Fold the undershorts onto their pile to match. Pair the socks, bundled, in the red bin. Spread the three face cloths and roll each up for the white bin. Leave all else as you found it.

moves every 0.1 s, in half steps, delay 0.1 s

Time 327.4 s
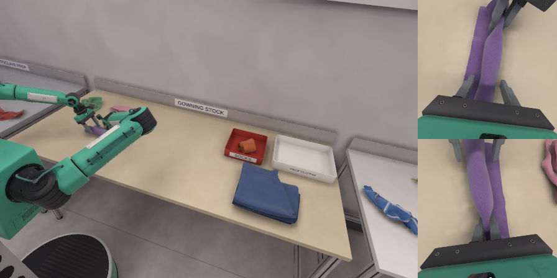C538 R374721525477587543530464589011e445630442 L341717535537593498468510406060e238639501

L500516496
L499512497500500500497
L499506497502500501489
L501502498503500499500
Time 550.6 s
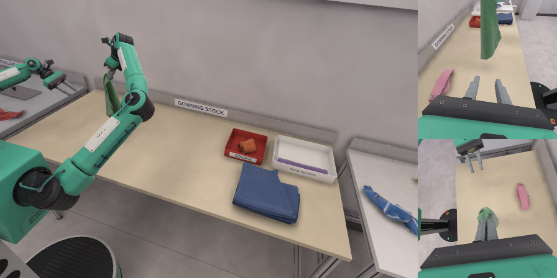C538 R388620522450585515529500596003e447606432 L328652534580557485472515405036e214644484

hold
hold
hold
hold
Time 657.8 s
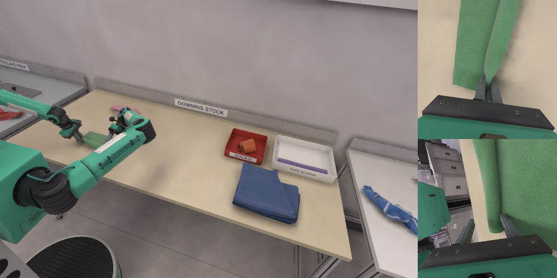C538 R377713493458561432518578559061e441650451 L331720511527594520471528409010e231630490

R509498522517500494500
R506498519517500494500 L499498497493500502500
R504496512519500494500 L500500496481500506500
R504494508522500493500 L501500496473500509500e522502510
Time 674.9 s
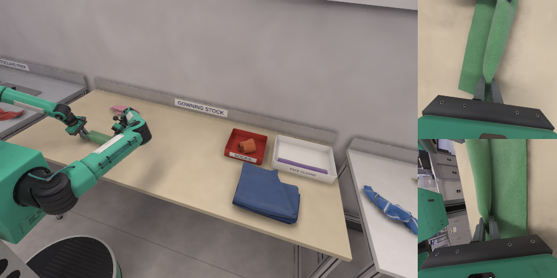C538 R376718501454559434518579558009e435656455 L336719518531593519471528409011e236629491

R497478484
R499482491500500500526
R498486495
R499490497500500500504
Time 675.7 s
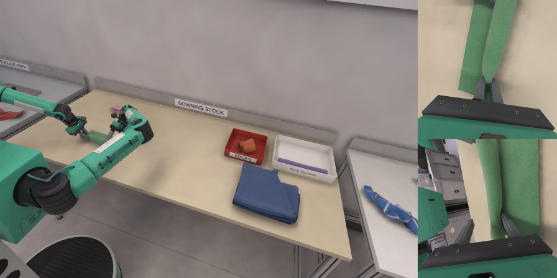C538 R376713500455563437519576562064e438652453 L336719518531593519471528409011e236630491

R505496517520500492500 L499500497488500504500
R504496508522500493500 L500500496476500508500
R504492506521500495500 L501498496471500510500
R504490506521500495500 L501498496469500510500
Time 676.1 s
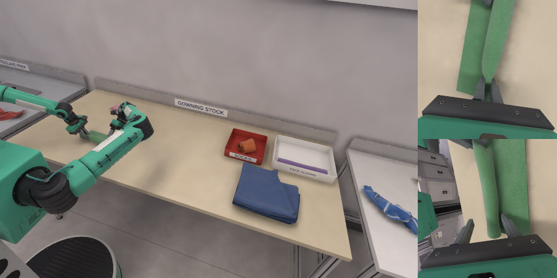C538 R377712504458574447523565572064e439646452 L336720518528596510470519407011e237630492

R502488505522500493500 L501498498469500510500
R500486504522500493500 L500496500469500510500e529520513
R501488503520500492500 L500496500469500510500
R503490503519500494500 L502496501469500510500
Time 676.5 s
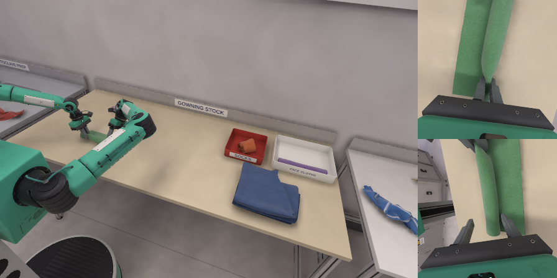C538 R378710506462583459525552582064e443641449 L336719518521597488470495405011e242634495

R503492503524500494500 L501498498473500509500
R501494503526500493500 L501496498478500507500
R501492503527502491500 L499496497479500505500
R501492503527500491497 L501496498478500507500
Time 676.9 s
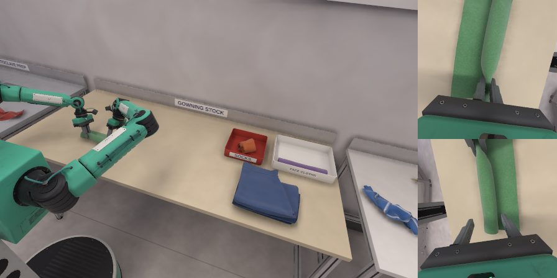C538 R378709507467590473527536589064e446635446 L336719519515594469470475408010e248638497

R501494503528500493500e511470483 L501498498478500507500
R501496503528500493500 L501498498480500508500
R499494502527500491500 L499496497480500508500e534512506
R500494500527500491500 L499496497480500508500
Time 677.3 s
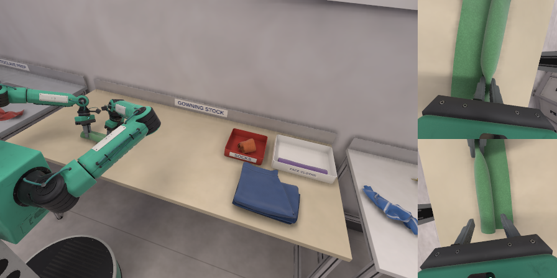C538 R378708508472596492529516594061e449628441 L336719519511589455472460413010e253642498

R502496501526500493500 L500496500478500507500
R502496501526500493500 L500496500478500507500
R500498500521500495500 L501498498476500508500
R498500495514500497500 L499498497473500509500
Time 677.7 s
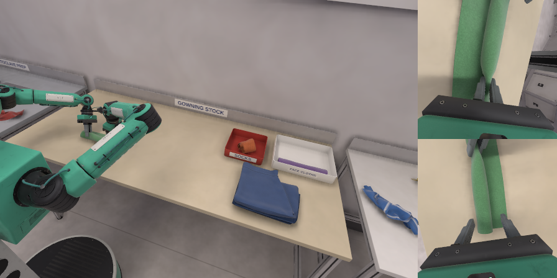C538 R379708508478597511529495595061e451623438 L336718519507581442474446420010e259645500

R498502493510500495500 L501500498471500509500
R497502490510500495503 L500500500473500509500
R497504490511502498500 L498500499473502509500
R497504490511502498500 L498500499474502507500
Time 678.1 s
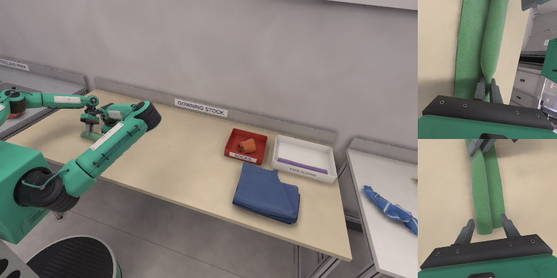C538 R378708508482596520529486595064e451620436 L337718519502569428479429432010e268651501

R498502493 L501500498483500505500
hold
L499498497499500502500
hold
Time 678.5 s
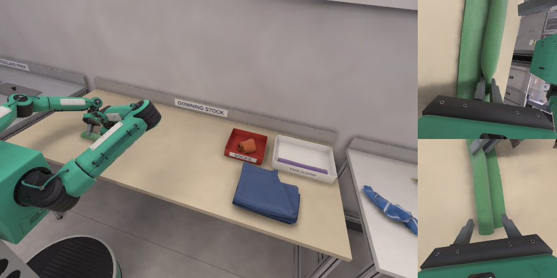C538 R378709507483595525530480593064e451618435 L337718519499560420481421442010e274656501

hold
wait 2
R499498497
L497498497
hold
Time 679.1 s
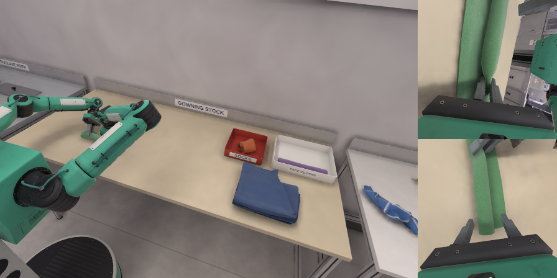C538 R378709507483595525530481594064e451618435 L337718519499560420481421441010e274656501

hold
hold
R498512499510500497500
R498526499517500494497
R497532497515500495500e487498512
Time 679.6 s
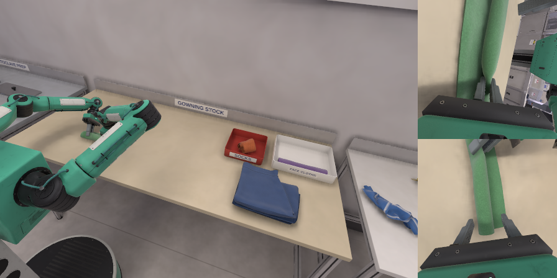C538 R378710507483595528530478593064e451618436 L336718519499560420481421441010e273656501

R499532497e491508514
R499530497e495516513
R499524497499500502486e498518510
R499514497e504520508
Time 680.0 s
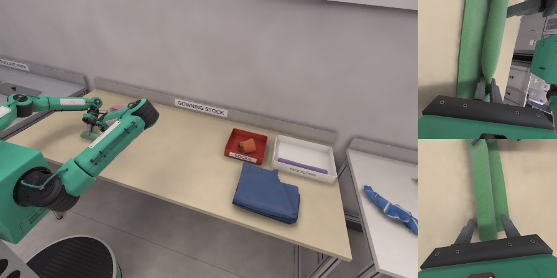C538 R378717506486593533529472591061e449619438 L336719519499560420481421441010e274656501

R501506498e507522505
Re503514503
hold
hold
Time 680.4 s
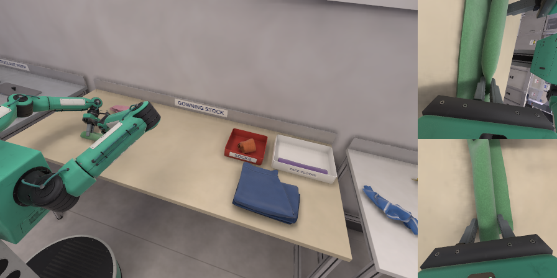C538 R378720506485593533529472592047e450621438 L336719519499560420481421441010e274656501

R499498497501500498495
hold
hold
hold
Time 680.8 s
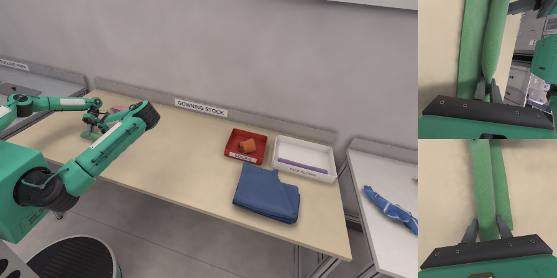C538 R378719506486593533529472591042e449621438 L336718519499560420481421441010e274656501

R498500499500500500496
hold
R499500497
hold
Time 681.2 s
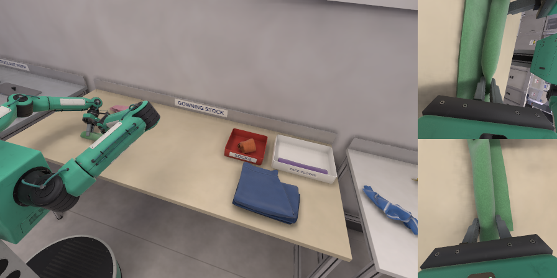C538 R378720507486593533529472592038e449621439 L336718519499560420481421441010e274656501

hold
R501498498500500500496
hold
R501498498500500500490
hold
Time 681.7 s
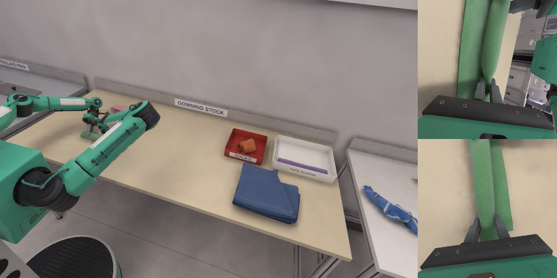C538 R378720507486593533529472592025e449621439 L336718519499560420481421441010e274656501

R499498497500500500490
R498496499
R500494500500500500492
R501494498500500500492
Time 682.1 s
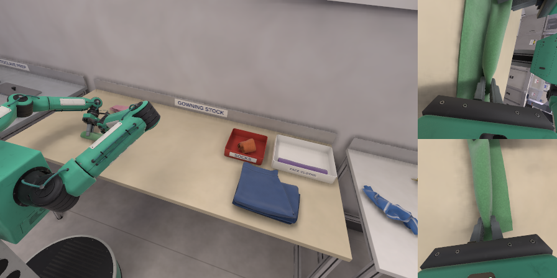C538 R378719507485593533529472592013e449621438 L336718519499560420481421441010e274656501

R499494497
R499496497
hold
R501500498500500500490
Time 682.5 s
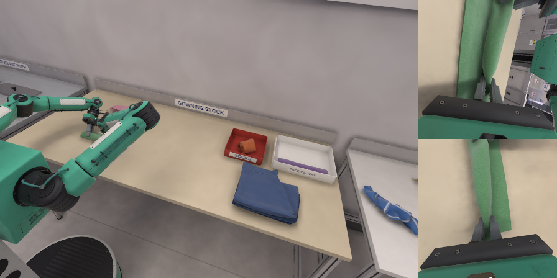C538 R378718507485593533529472592012e450621438 L336718519499560420481421441010e274656501

hold
R499498497500500500496
R499498497
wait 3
L496490488498500499512
L494482481498500499530
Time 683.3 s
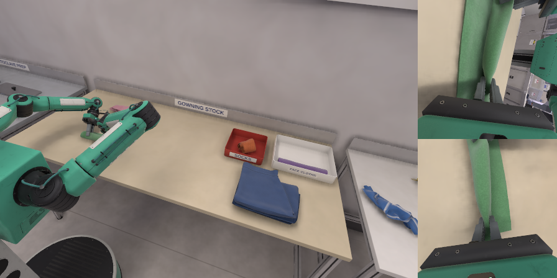C538 R378718507485593533529472592011e450621438 L336718519499560420481421441010e274656501

L494480483500500500500
L495482490502500501520
L500486496
L500492500500500500503
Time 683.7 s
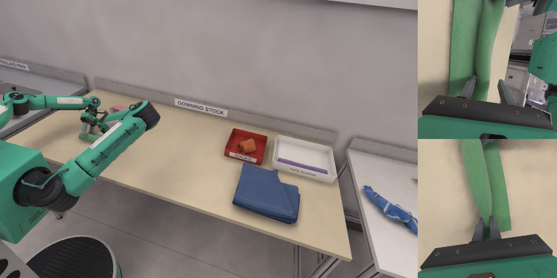C538 R378718506485593533529472592011e450621438 L335715517499560420481421442058e270653501

L502494507505500498500
L505496515514500497503
L508496520519500494500
R501500498498500499500 L507496522519500494500
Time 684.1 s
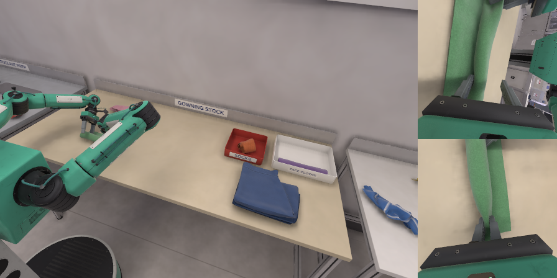C538 R378718507485593533529472592011e450621438 L336714519500565424480425437064e269651501

R501500498488500504500 L505496517519500494500
R499500497476500508500 L503494510520500492500e488474498
R499498497471500510500 L502492505520500492500e482470496
R500498500469500510500 L502488505522500493500e480476497
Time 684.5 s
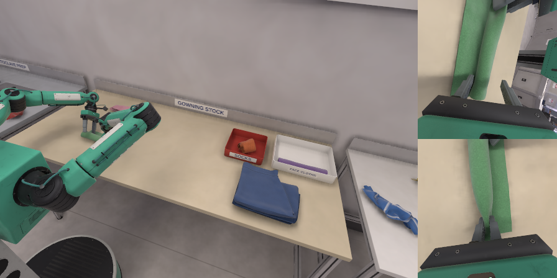C538 R378719507483595525530481594011e450623439 L337714522503573432477435428064e267647500

R501498503469498510500 L502488505522500493500
R499498502469498510500 L500486504520498492500
R499498502469500510500 L501488503520498492500
R501496503469500508500 L501490503522500493500
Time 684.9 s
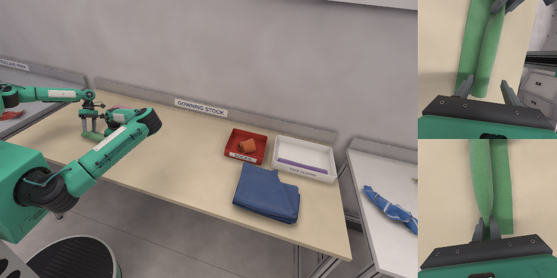C538 R378718507476597502530505595011e450631441 L338711524507583444474448419064e262642499

R500496500473500509500 L501492503524500494500
R500498500478500509500 L500492504526500493500
R500498500480500508504 L501494503527500491500
R500498500479500505500 L501494503527500491497
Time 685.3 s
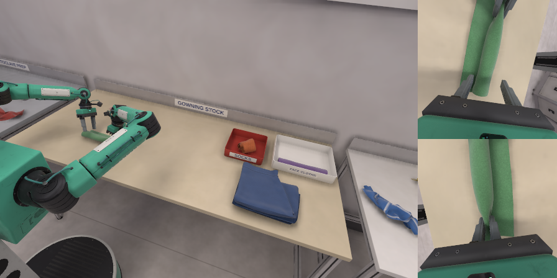C538 R378718508469594484529526592011e448637445 L338710525512591459472464411064e255637498

R500496500479500505500 L501494503527500491500e476478491
R501496498478500507500 L501494503527500491500
R501496498478500507500 L502494501527500491500
R501498498478500507500 L501494503527500491500
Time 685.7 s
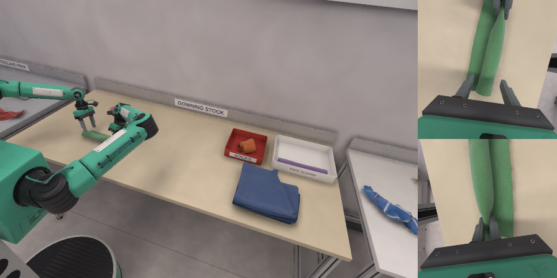C538 R378717508465589470527541587011e445642448 L339709526518596478470484406061e249632496

R500496500479498505500 L501496503526500493500
R502496501479498505500 L499498502526498493500
R500498500476500508500 L499498497520500492500
R500498500473500509500 L498498493515500495500
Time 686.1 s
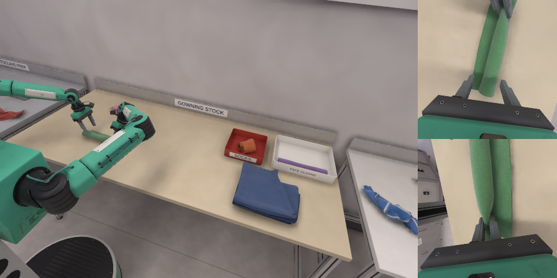C538 R378717509462581456525555580011e440647452 L339709527524597497469505405061e243628493

R502500501473500509500 L499502491511500498500
R502500501473500509500 L499504491511500498503
R502500501471500509500 L497504490510500495500e493492495
R502500501474500507500 L496504488510500497500e493490495
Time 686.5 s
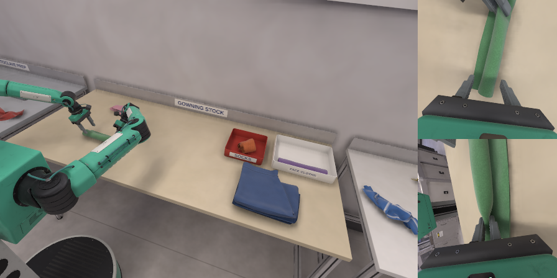C538 R379717509456569442521571568011e433654456 L338709526527596506470515406064e240627492

R500500500483500505500 L497502490507500498500
hold
hold
hold
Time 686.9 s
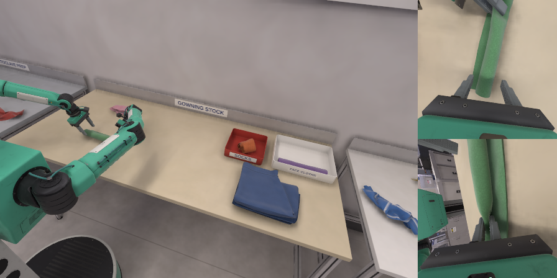C538 R379717510454559434518579558011e427660459 L338710524528595511470520407064e239625491

hold
hold
L502510505510500497500
L504524512517500494497
L504532508
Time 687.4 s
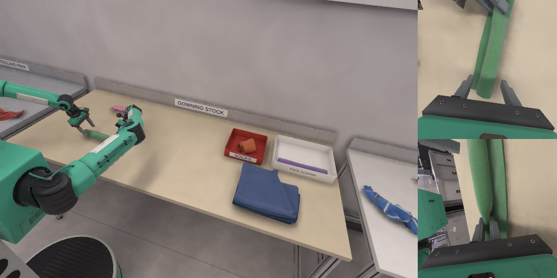C538 R379717510454559434518579559011e427660459 L338712525530594515470524408064e239625491

L502532501505500498500
L501530498
L501524498502500501485
L501514498
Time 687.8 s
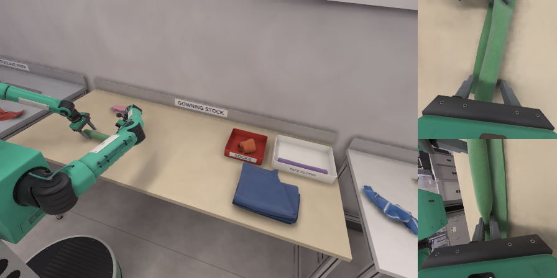C538 R379717510454560434518579559011e427660459 L338719526531593519470528409050e239628492

L501506498
hold
hold
L501498498500500500496
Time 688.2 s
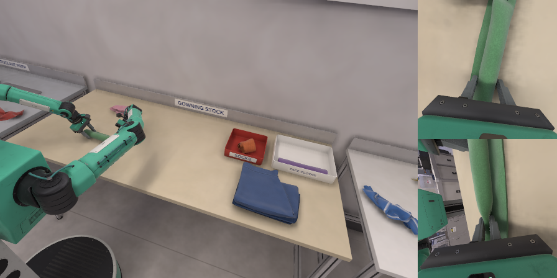C538 R379717510454560434518579559011e427660459 L338721526531593519470528409046e240629493

hold
hold
hold
L501498498500500500497
hold
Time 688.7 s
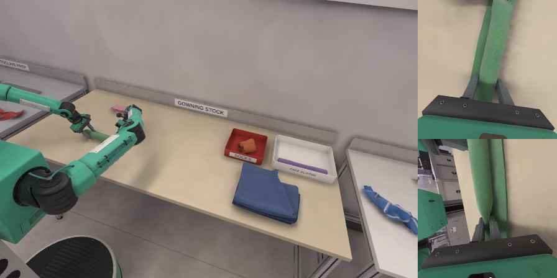C538 R379717510454560434518579559011e427660459 L338721526531593519470528409039e240629493

L501500498
hold
L499498497500500500496
hold
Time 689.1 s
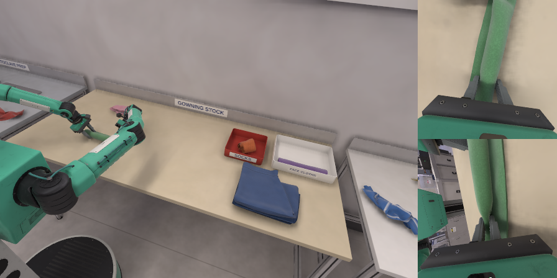C538 R379717510454560434518579559011e427660459 L338721526531593519470528409035e240629493

L501498496
hold
L501498498500500500490
hold
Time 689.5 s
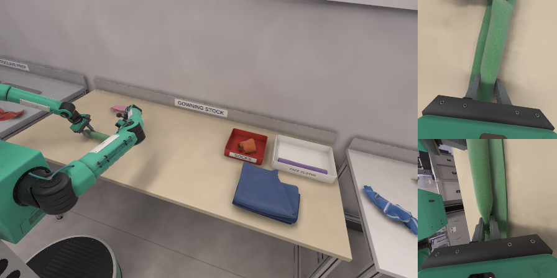C538 R379717510454560434518579559011e427660459 L339721526531593519470528409026e240629493

L499496497500500500490
L501494498
L501492498500500500492
L501492498500500500492
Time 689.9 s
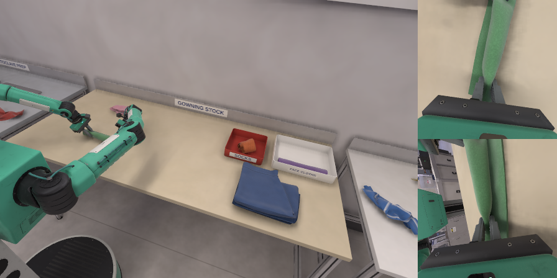C538 R379717510454560434518579559011e427660459 L338720526531593518470528409012e240629493

hold
hold
hold
L501498498502498501490
hold
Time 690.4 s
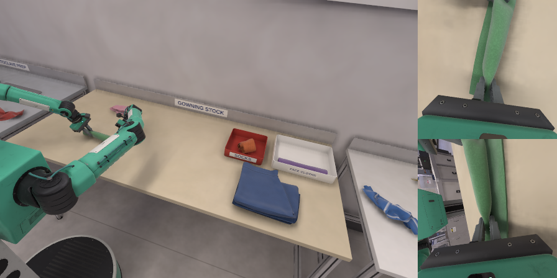C538 R379717510454560434518579559011e427660459 L338719526531593518470528409012e239629493

L499498497500500500496
L499498497
L501498498500500500495
hold
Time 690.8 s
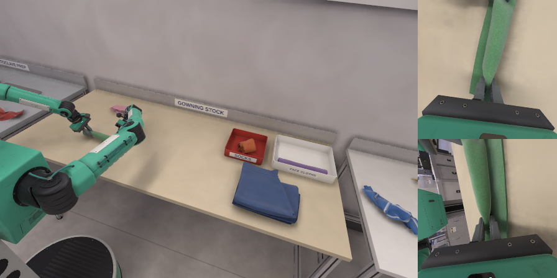C538 R379717510454560434518579559011e427660459 L338719526531593519471528409012e239629493

hold
hold
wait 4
R498490489500500500511
R496482482500500500529
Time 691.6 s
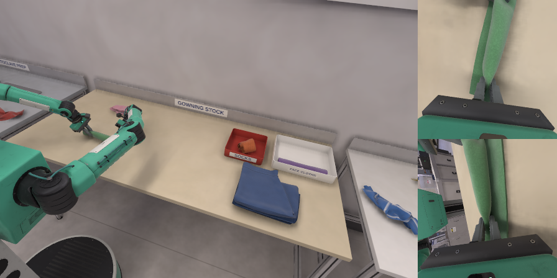C538 R379717510454560434518579559012e428659458 L338719526531593519471528409012e240629493

R497480484 L501496496
R500484489498500499518
R498486493e495492502 Le504502501
R499490497502500501504
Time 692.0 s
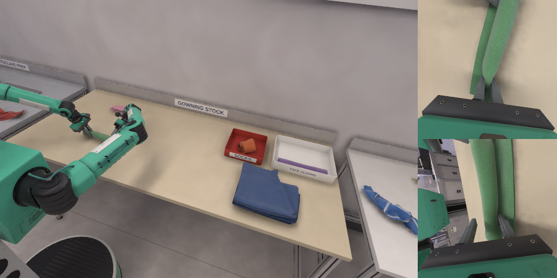C538 R378714507454559434518579558057e430657457 L339719526531593519471528409012e240629493

R502492507509500499500
R507496515514500497503 L501498498
R508498520517500494500
R507498522517500494500 L501500498497500501500
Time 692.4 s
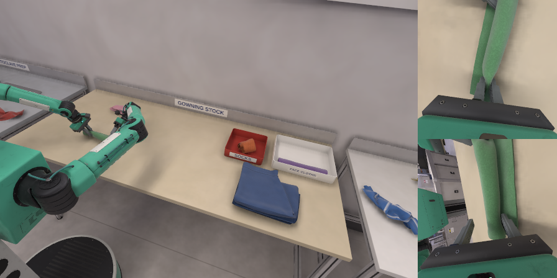C538 R379713509455563437519576562064e430654457 L339719526531593519471528409012e240629493

R505496515519500494500 L499500497488500504500
R505494508521500495500 L500500496476500508500
R504490506522500493500 L500498496471500510500
R502488505522500493500 L501498496469500510500
